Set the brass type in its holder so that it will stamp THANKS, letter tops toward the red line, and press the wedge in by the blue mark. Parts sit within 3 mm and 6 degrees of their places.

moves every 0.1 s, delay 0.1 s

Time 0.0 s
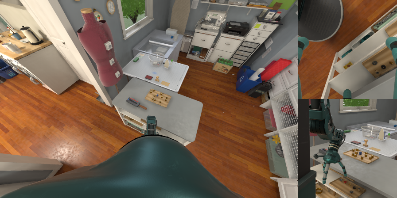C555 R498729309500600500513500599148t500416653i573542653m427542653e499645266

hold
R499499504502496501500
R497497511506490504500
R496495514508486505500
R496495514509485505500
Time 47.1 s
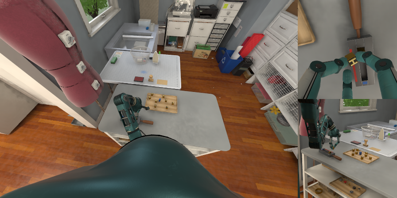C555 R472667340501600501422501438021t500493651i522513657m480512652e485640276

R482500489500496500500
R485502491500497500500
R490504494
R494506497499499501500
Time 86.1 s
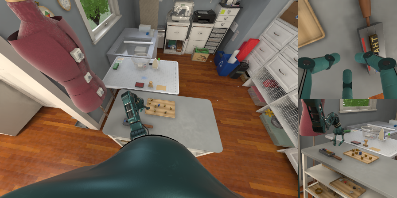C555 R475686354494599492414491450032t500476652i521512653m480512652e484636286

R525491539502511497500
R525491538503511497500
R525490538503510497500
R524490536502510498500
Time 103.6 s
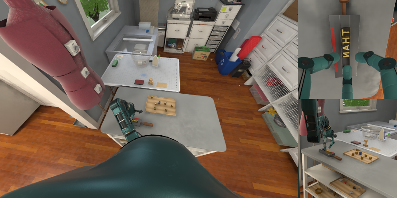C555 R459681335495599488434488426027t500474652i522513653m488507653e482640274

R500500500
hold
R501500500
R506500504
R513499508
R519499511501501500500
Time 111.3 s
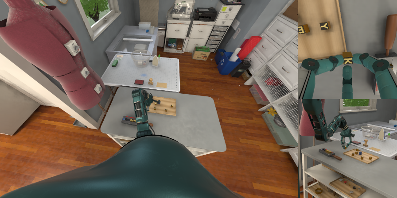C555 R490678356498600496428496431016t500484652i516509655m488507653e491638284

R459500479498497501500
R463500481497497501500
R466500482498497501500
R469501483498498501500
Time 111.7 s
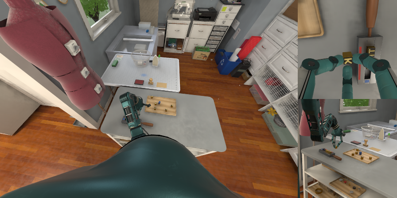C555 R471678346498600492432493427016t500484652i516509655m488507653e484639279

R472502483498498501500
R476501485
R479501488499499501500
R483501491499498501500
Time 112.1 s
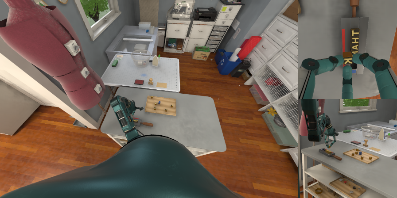C555 R460678339497600491433491426016t500484652i516509655m488507653e481639277

R487502493
R492505495
R496506498
R499504500
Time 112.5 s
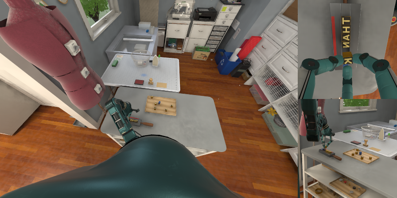C555 R454680336497599490435490425016t500484652i516509655m488507653e479639276

R500501500
hold
hold
R501502500500501500500
R501504501499502500500
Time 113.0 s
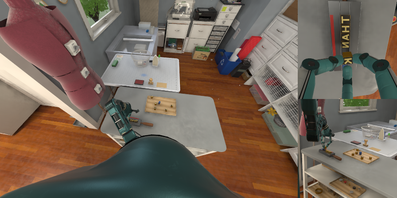C555 R453681336497599490435490425016t500484652i516509655m488507653e479639275

R501504501499503500500
R501504501500503500500
R501504501500502500500
R501503500500502500500
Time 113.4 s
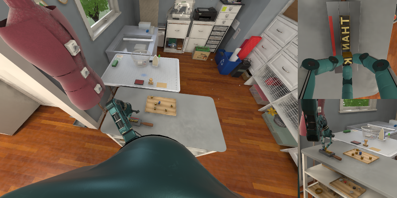C555 R454683336496599490432490427016t500484652i516509655m488507653e479639276

R501502500500502500500
R501502500
hold
hold
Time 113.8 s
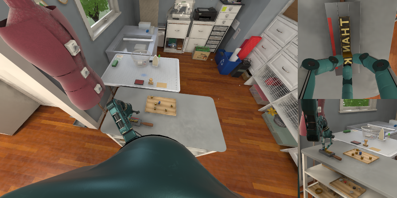C555 R454684336496599489430490429016t500484652i516509655m488507653e480639276

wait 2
R500500500
R500502500
R500503500
R500503500
R500502500
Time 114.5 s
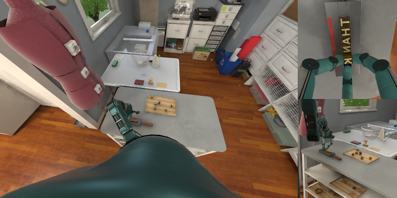C555 R454685336496599489430490429016t500484652i516509655m488507653e480639276

hold
hold
R500502499
R500504499
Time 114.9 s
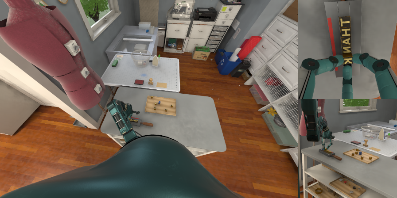C555 R454685336496599489430490429016t500484652i516509655m488507653e480639276

R500504500
R500504500
hold
hold
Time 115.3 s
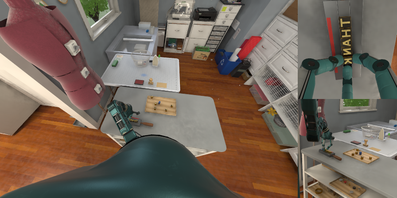C555 R454687336496599489430490429016t500484652i516509655m488507653e480640275

hold
R501499500
R502499500
R502499499
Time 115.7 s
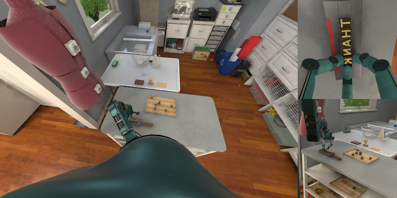C555 R454687336496599489430490429016t500484652i516509655m488507653e480640275

R502499499
hold
hold
hold
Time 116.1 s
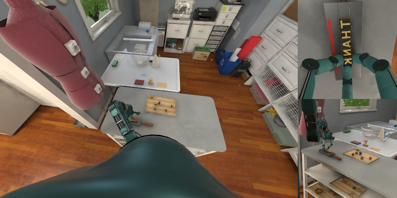C555 R455687336496599490430490429016t500484652i516509655m488507653e481640275

R501500500t500496499i503502500m497502500
hold
Rt500496499
Rt500494500i503502499
Rt500495501i503502499
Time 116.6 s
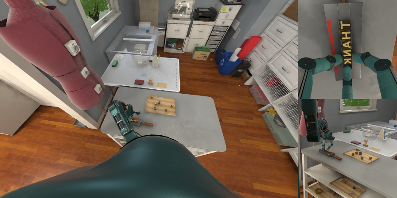C555 R455687336496599489430490429023t500480651i519511655m485508653e480640275

Rt500496502
Ri502501499
hold
hold
R500498500
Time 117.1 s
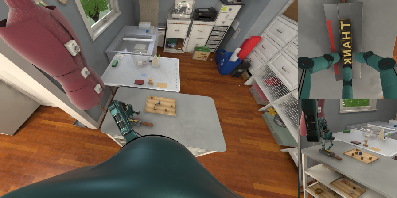C555 R455687336496599489430490429029t500474652i522513653m485509653e480640275

R500495500
R500493500
R500491500
R500488500
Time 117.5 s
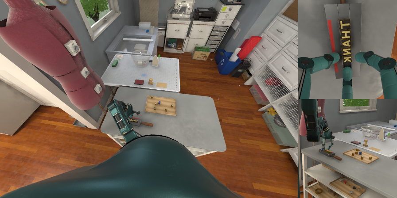C555 R455685336496599489430490429029t500474652i522513653m485509653e480640275

R500488500
R500492500
hold
hold
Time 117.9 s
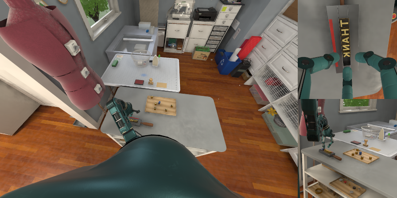C555 R455681336496599490430490429029t500474652i522513653m485509653e480639276

hold
R505500507500502499500
R509500513500503499500
R513499518501504499500
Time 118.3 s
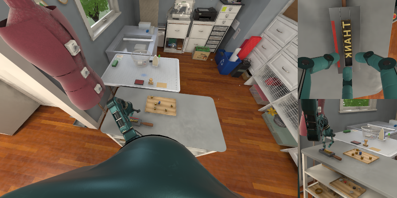C555 R457681339497599490429490431029t500474652i522513653m485509653e480638278

R517499522502505499500
R521499526502507499500
R523499529502508499500
R525499531502508499500
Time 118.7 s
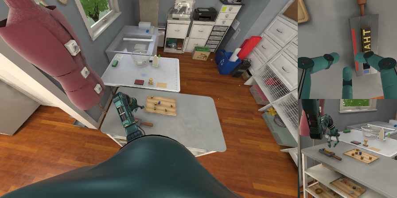C555 R464680348497600492423492437029t500474652i522513653m485509653e480637283

R526499532502508499500
R526499534503508498500
R527499535503508498500
R525499533502508498500
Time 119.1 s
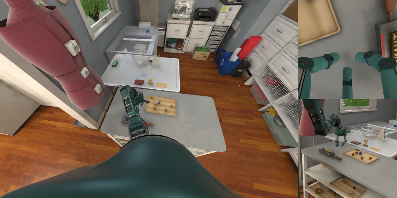C555 R476680363498600495416496447029t500474652i522513653m485509653e482631293

R523499531502507498500
R520499527503506499500
R517500523503506499500
R514500518502505499500
